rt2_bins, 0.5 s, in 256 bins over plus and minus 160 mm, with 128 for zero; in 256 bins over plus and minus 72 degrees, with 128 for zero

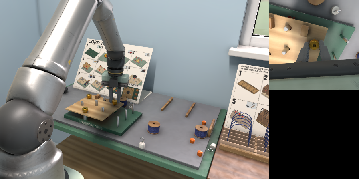R 592 106 90, -1 0 -100, 33 -95 0, 24. Base. Camera -250 -387 539, 84 40 -38, 44 -89 5

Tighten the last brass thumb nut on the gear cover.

0 128 128 128 129 127 28 254 128 128 128
